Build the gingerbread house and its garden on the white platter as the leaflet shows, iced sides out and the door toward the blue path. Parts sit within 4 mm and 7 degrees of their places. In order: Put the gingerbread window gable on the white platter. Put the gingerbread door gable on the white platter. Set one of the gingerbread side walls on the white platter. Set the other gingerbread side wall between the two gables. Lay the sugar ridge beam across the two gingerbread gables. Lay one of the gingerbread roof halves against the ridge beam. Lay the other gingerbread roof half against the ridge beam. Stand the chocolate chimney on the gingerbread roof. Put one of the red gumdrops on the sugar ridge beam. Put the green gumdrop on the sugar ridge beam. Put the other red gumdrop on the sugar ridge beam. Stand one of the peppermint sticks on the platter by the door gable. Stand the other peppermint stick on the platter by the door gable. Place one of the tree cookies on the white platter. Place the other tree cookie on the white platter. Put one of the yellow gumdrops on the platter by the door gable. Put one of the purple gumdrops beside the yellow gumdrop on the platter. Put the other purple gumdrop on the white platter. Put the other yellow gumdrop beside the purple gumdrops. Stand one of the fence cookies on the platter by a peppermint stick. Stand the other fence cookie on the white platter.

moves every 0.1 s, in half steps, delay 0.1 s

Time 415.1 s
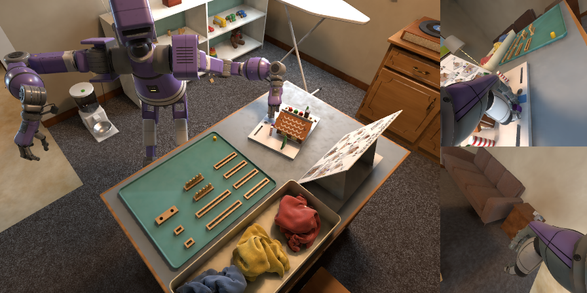C549 R327705418500600500458500409033t515522625i524571626m506571625r490540566e292663502 L565741510506599490518509598008t516465625i524439626m507444626r490457555e505711567

L502504498507500505500
L502504498506500503500
L500500500500500500500t501490497i498509497
hold
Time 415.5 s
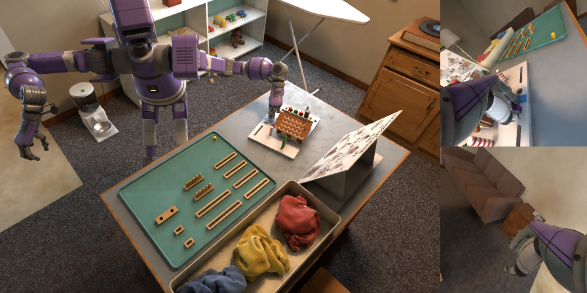C549 R327705418500600500458500409033t515522625i524571626m506571625r490540566e292663502 L566741510503600495518504598008t516465625i524439626m507444626r490457555e508709566

hold
hold
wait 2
Lt500491497i499508497
Lt500496499i500503499m500501500
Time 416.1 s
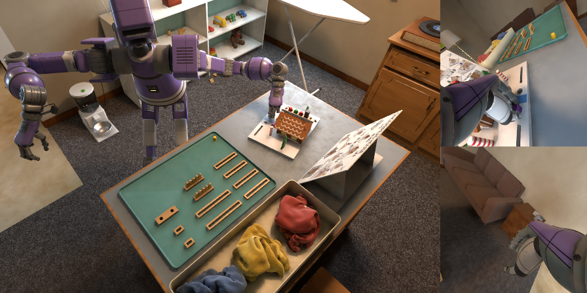C549 R327705418500600500458500409033t515522625i524571626m506571625r490540566e292663502 L566741510504600494518505598008t516465625i524439626m507444626r490457555e507709566

Lt500501500i500499500m500499500
hold
Lt500502500i499498500m500498500
Lt500502500i499498500m500497500
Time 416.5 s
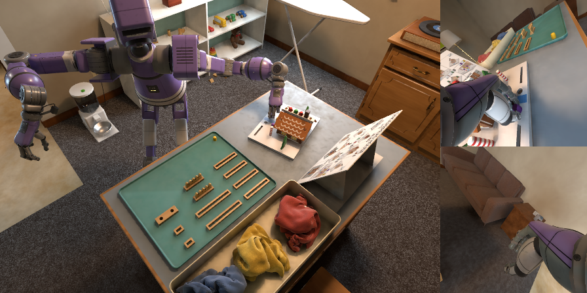C549 R327705418500600500458500409033t515522625i524571626m506571625r490540566e292663502 L566741510504600494518505598011t515466625i524437626m507443626r490457555e507709566

Lt500505500i499496500m500494500r500500501
Lt500509500i500494500m500491500r500502505
Lt500509499i501497499r500501505
Lt500508499i501500499r500501505
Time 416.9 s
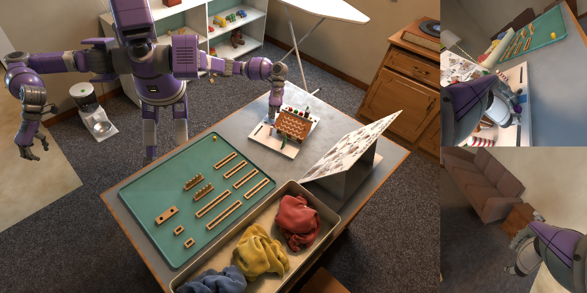C549 R327705418500600500458500409033t515522625i524571626m506571625r490540566e292663502 L565741510504600494518505598020t515470625i523433626m507437626r490458557e507709566

Lt500504500r500501506
Lt500499501i500501500
Lt500497501
Lt500496500r500500502
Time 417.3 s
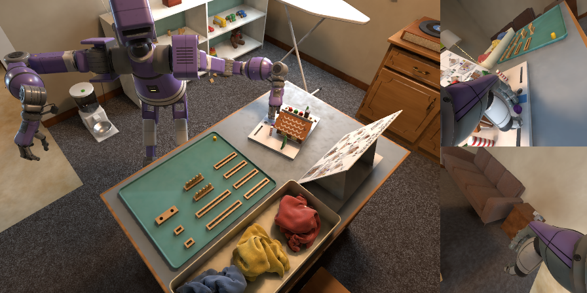C549 R327705418500600500458500409033t515522625i524571626m506571625r490540566e292663502 L566741510504600494518505598029t515477625i524433625m507433626r490460565e507709566

Lt500496500r500500501
hold
L500492500t500498500
L500482500
L491468494500502500500
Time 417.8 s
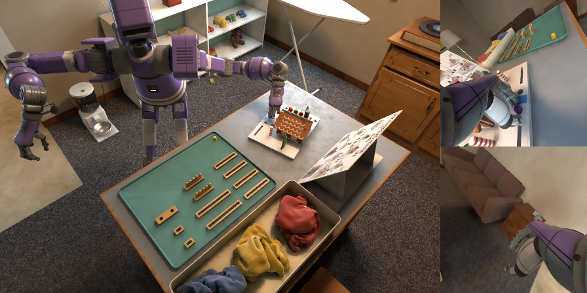C549 R327705418500600500458500409033t515522625i524571626m506571625r490540566e292663502 L566740510504600494518505598025t515472625i524433625m507433626r490460566e507709566

L476458488500506500500t500501500
L454468474502514500500
L429486460502518502500
L417496452502522502500
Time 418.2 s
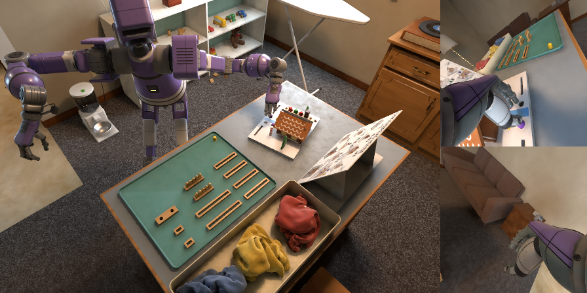C549 R327705418500600500458500409033t515522625i524571626m506571625r490540566e292663502 L558733506503600495525504597025t515473625i524433625m507433626r490460566e507707568

L411496451502524502500
L411498451504526503500
L411498451504528503500
L416498454503530505500
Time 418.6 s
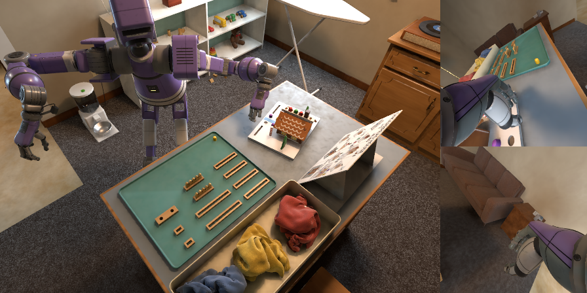C549 R327705418500600500458500409033t515522625i524571626m506571625r490540566e292663502 L539733496502600497541502591025t515473625i524433625m507433626r490460566e505709568

L425496461503532505500
L431498464504532503500
L435500465504532503500
L436500467503532505500
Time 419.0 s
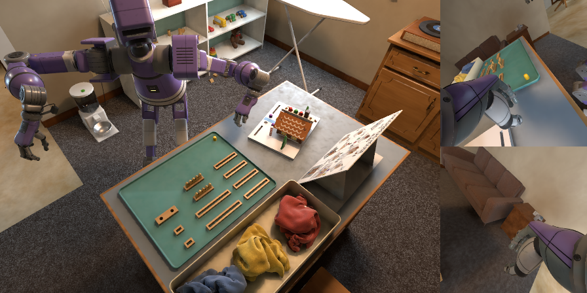C549 R327705418500600500458500409033t515522625i524571626m506571625r490540566e292663502 L523732488500600500561500579025t515473625i524433625m507433626r490460566e508709565

L434500471503534505500
L436500471504534503500
L436500469504532503500
L436504467501530504500
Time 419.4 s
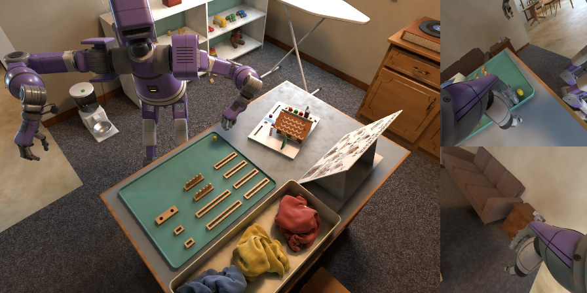C549 R327705418500600500458500409033t515522625i524571626m506571625r490540566e292663502 L509732481498600503579499561025t515473625i524433625m507433626r490460566e515708560

L436512467501528504500
L446520473502522502500
L455524476502514500500
L468518483500508500500
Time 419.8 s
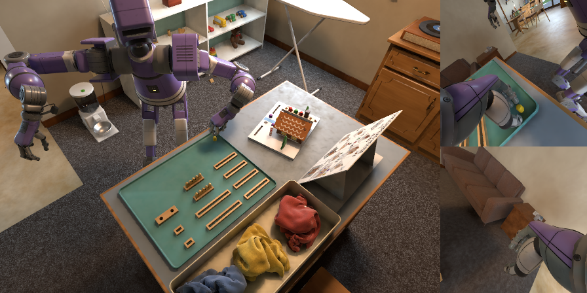C549 R327705418500600500458500409033t515522625i524571626m506571625r490540566e292663502 L497735475497600506589500546025t515473625i524433625m507433626r490460566e522707551

L482510489500506502500
L491504494
hold
L500500500
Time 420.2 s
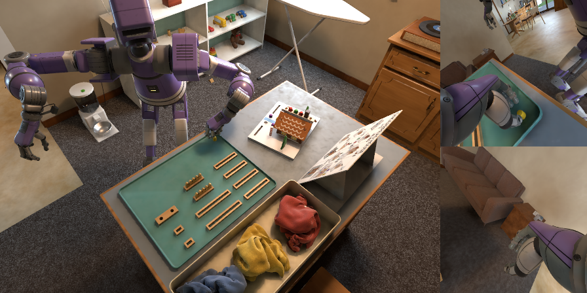C549 R327705418500600500458500409033t515522625i524571626m506571625r490540566e292663502 L493737473497600506591500543025t515473625i524433625m507433626r490460566e524707547

hold
hold
L500504500
L500508500
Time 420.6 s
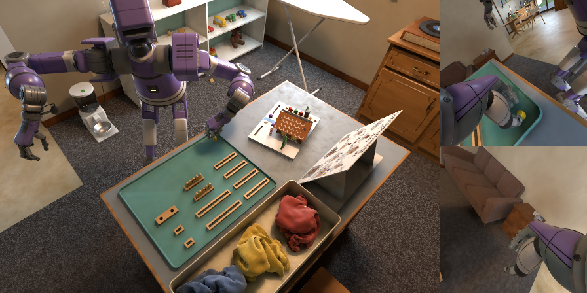C549 R327705418500600500458500409033t515522625i524571626m506571625r490540566e292663502 L493737473497600506590500543025t515473625i524433625m507433626r490460566e524707547

L500512500
L500514500
L498518500
L498518500
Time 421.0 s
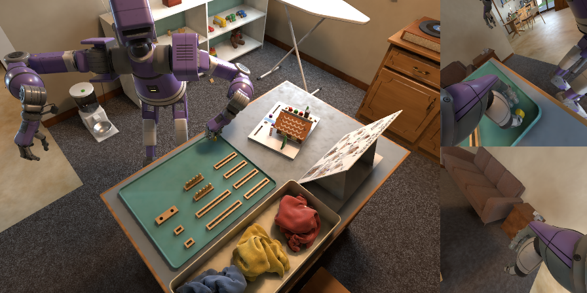C549 R327705418500600500458500409033t515522625i524571626m506571625r490540566e292663502 L493740473497600506590500543025t515473625i524433625m507433626r490460566e523708548

L500516500
L500514502
L500510502e491508503
L500506500
